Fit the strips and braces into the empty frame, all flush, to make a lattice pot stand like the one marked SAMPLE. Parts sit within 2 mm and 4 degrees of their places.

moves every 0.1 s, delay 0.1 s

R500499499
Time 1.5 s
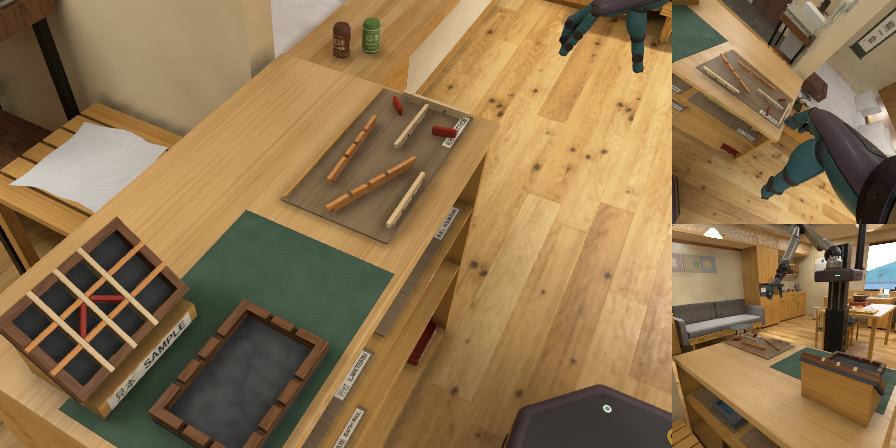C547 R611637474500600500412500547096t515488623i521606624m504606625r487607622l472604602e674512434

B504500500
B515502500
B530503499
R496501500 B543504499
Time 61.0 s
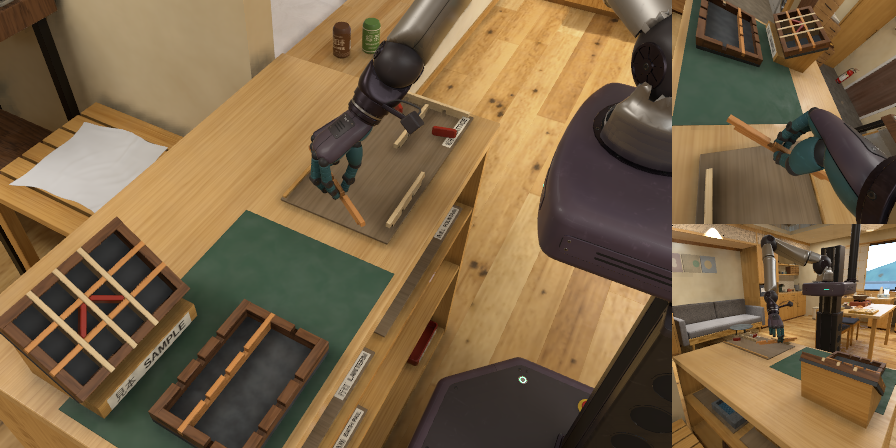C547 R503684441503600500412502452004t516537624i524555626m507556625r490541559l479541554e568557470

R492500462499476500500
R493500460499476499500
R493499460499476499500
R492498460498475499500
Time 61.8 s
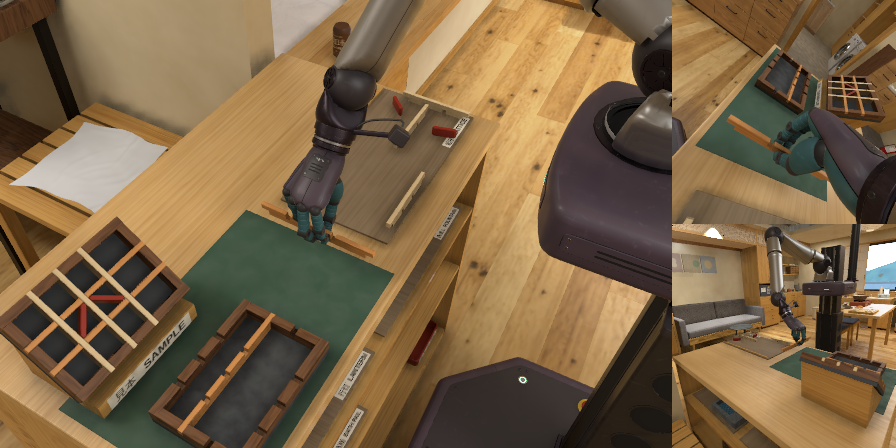C547 R496684416504600499452501413004t516537624i524555626m507556625r490541559l479541554e543555455

R491500463498476499500e468504469
R490499464498475499500
R490500464498475500500
R490500465499476500500
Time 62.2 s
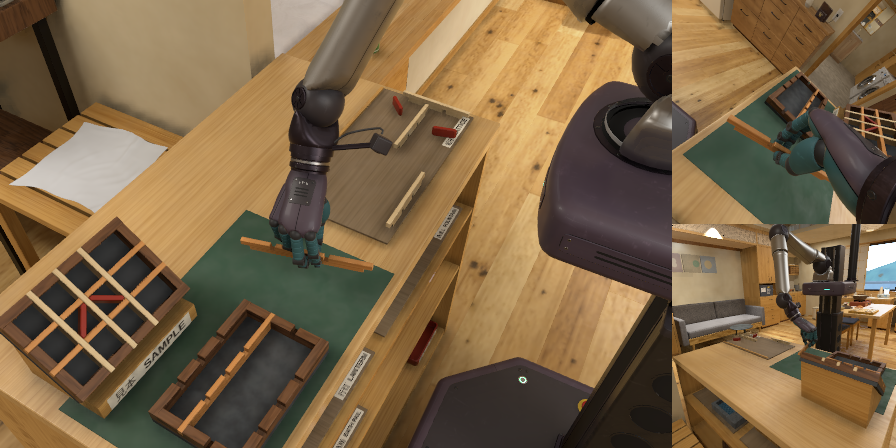C547 R493684404505600498478499402004t516537624i524555626m507556625r490541559l479541554e533557445

R490500465498476500500
R489499465498476500500
R489498465498475500500
R490498465498475500500
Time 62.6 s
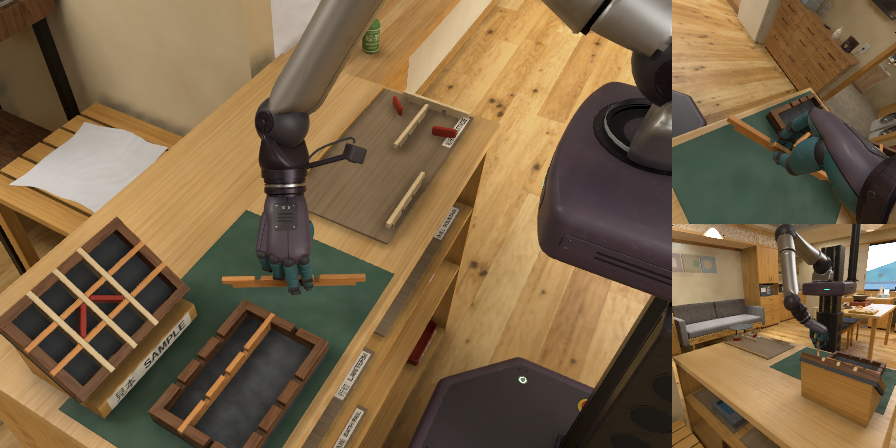C547 R489684394505600498502497400004t516537624i524555626m507556625r490541559l479541554e527559438

R490498466499475500500
R489499466498476500500
R489499466498476500500e481516463
R489499467498476500500
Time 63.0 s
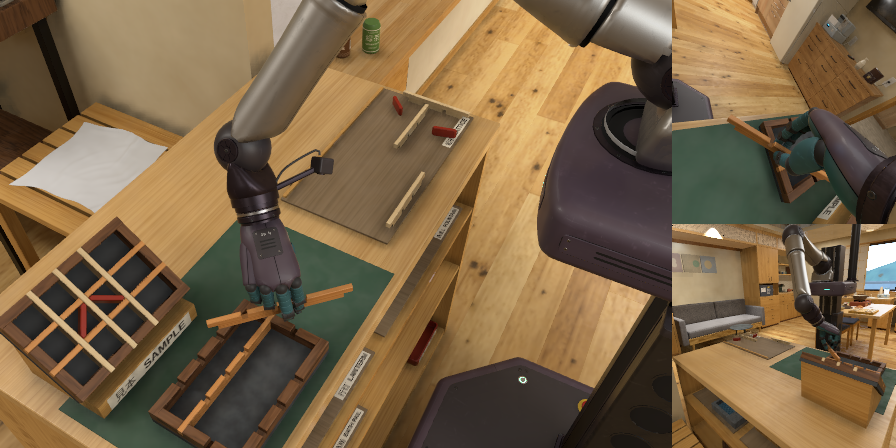C547 R485684381506600497534495406004t516537624i524555626m507556625r490541559l479541554e518565425

R490500467498476500500
R490500468498476500500
R490501470498475500500
R490501472498476500500
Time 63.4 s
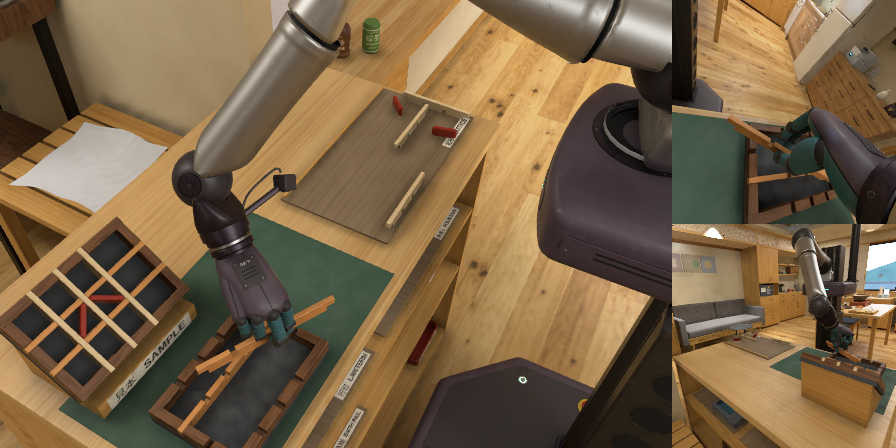C547 R481684370507600497558493419004t516537624i524555626m507556625r490541559l479541554e513571413

R491503475498478500500
R493504478498480500500
R496506484499483500500
R498506490499486500500
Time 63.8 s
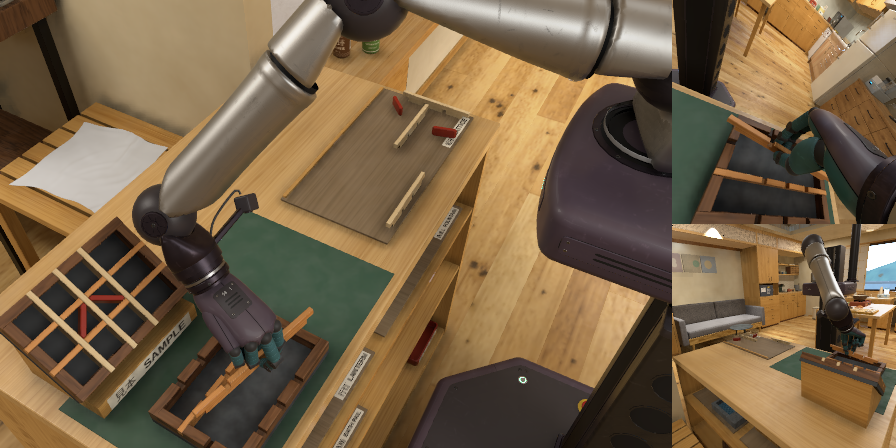C547 R477685362508600496577491437004t516537624i524555626m507556625r490541559l479541554e510579402

R499506495499490501500
R500505499499493501500
R501504500
hold
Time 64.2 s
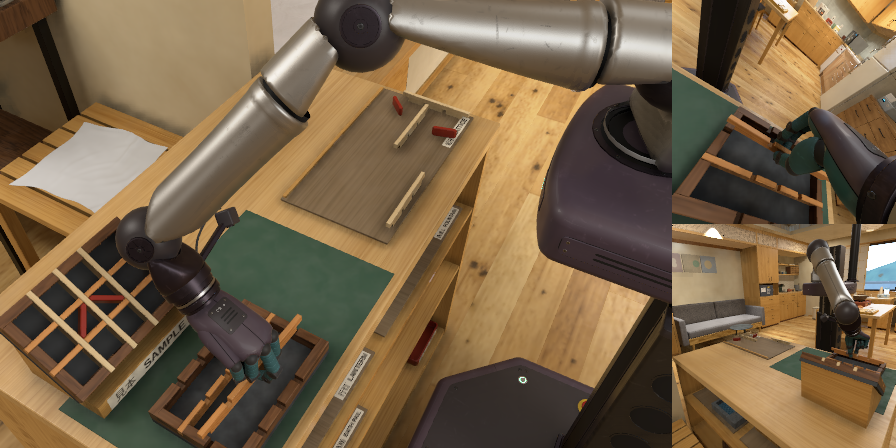C547 R477687360508600496584491446004t516537624i524555626m507556625r490541559l479541554e509582399

hold
hold
Ri499495498m499498499
hold
hold
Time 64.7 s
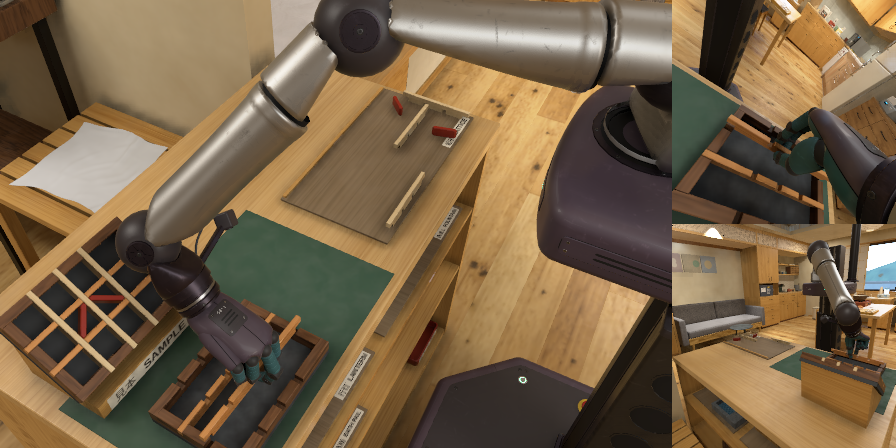C547 R476688360508600496584491447004t516537624i524555626m506556625r490541559l479541554e509583399

R502499501
hold
hold
R501499501
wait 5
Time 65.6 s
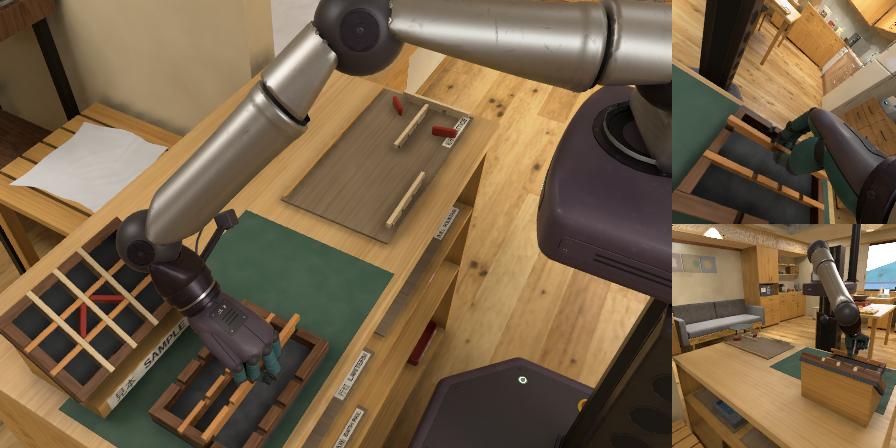C547 R477688360508600496584491447004t516537624i524555626m506556625r490541559l479541554e509583399

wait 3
R501501500
R501502500499499501500
R501503500
R501502500
R501502501499500501500
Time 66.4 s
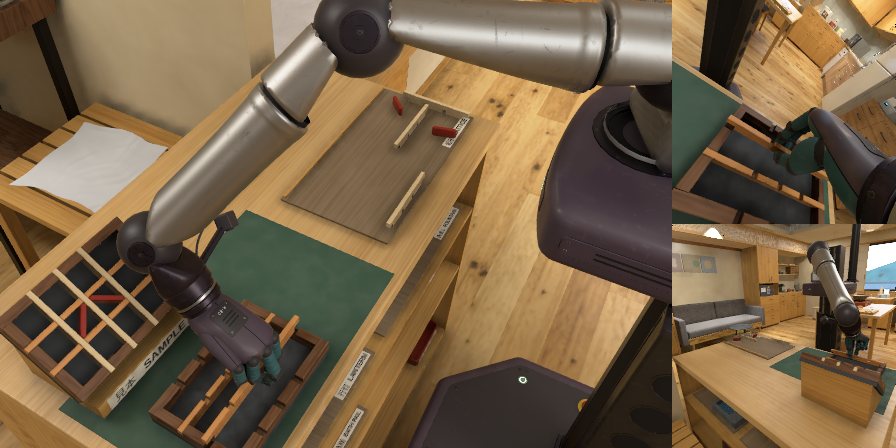C547 R476689360508600495585491447004t516537624i524555626m506556625r490541559l479541554e509583399

hold
hold
hold
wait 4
Rt500507498
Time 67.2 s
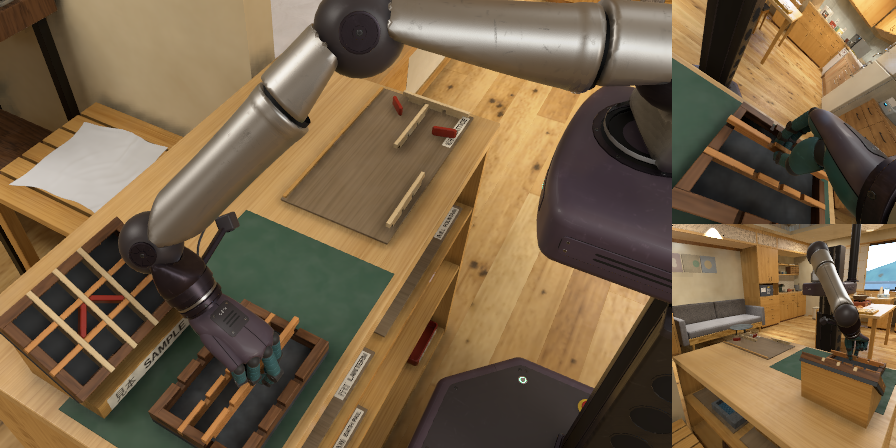C547 R476689360507600495585491447004t516537624i524555626m506556625r490541559l479541554e509583400

R501499500
R502500499
hold
R502501500
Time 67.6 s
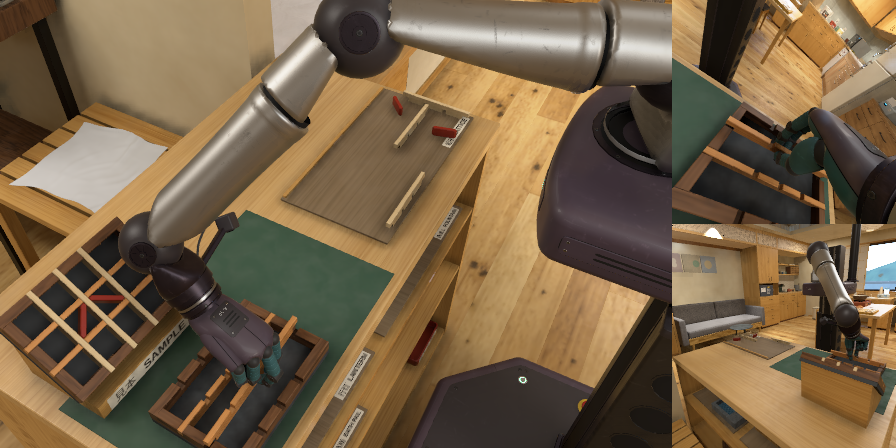C547 R476689360507600495585491447004t515537624i524555626m506556625r490541559l479541554e509584399

R501501500
R501503501
R501504500
R502504500
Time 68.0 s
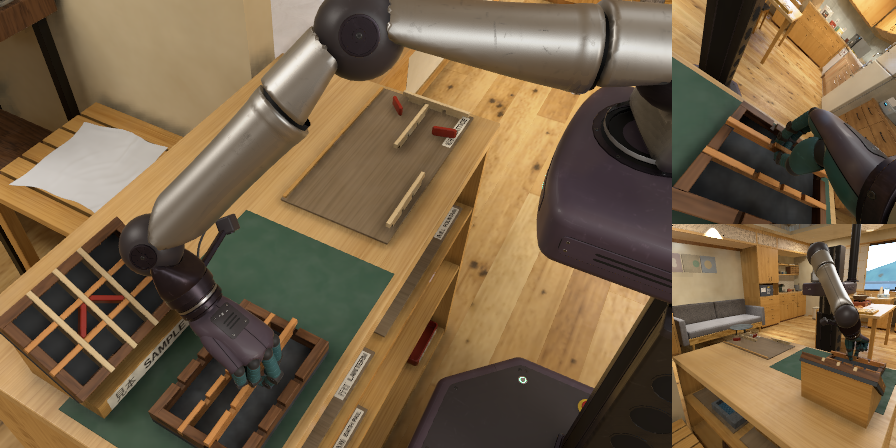C547 R476690360507600495585491447004t515537624i524555626m506556625r490541559l479541554e509585399

R502503500
R501502500
hold
R501499500
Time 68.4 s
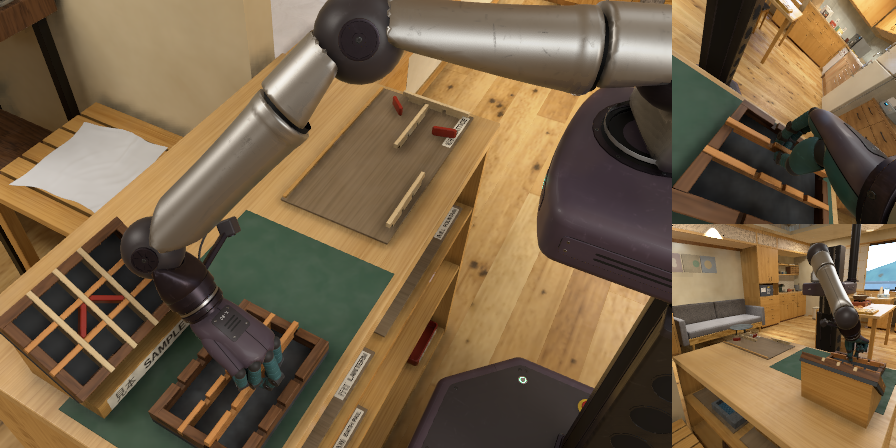C547 R477691360507600495585491447004t515537624i524555626m506556625r490541559l479541554e509585399

hold
hold
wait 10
R502498501500501500500
hold
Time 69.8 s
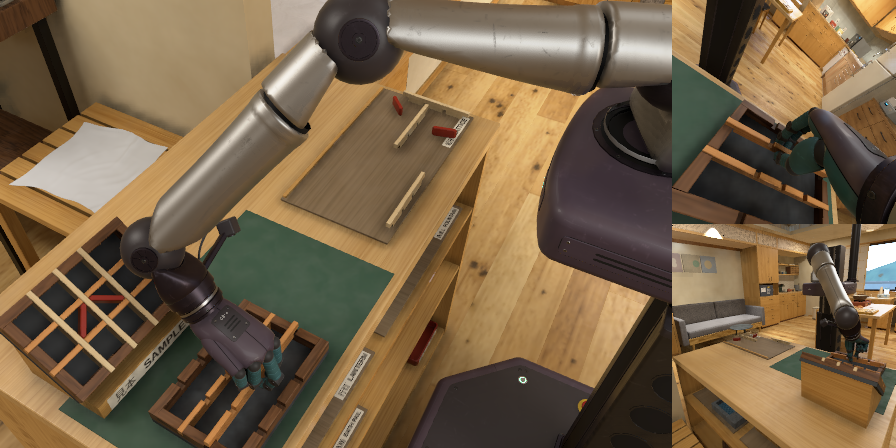C547 R477691360507600495584491447004t515537624i524555626m506556625r490541559l479541554e509585399

R502498501500502500500
R502499501500502500500
hold
R501499501
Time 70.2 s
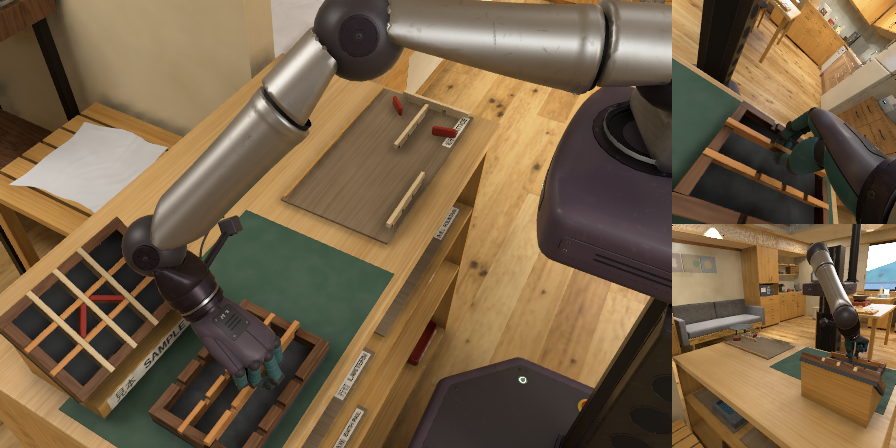C547 R477691360507600495583491446004t515537624i524555626m506556625r490541559l479541554e509584400

hold
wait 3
Rt502507498m500497499
hold
hold
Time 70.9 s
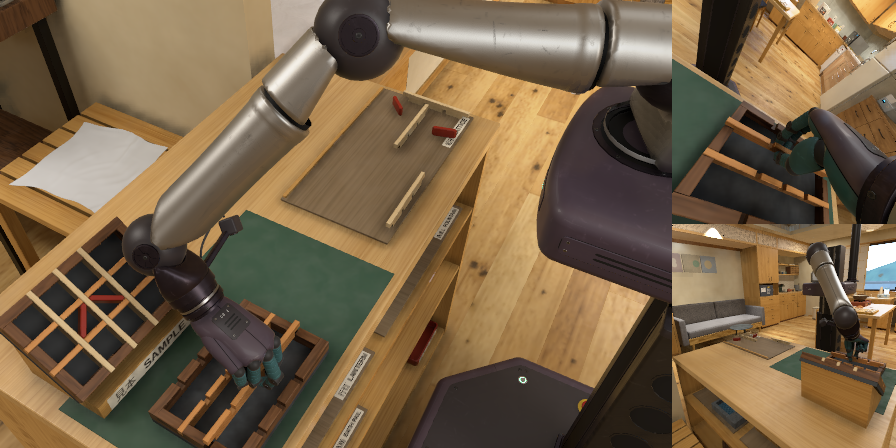C547 R477691360507600495583491445004t516536624i524555626m506556625r490541559l479541554e509584400

hold
R502500500501501500500
R501501500502501500500
R501502500503501500500
hold
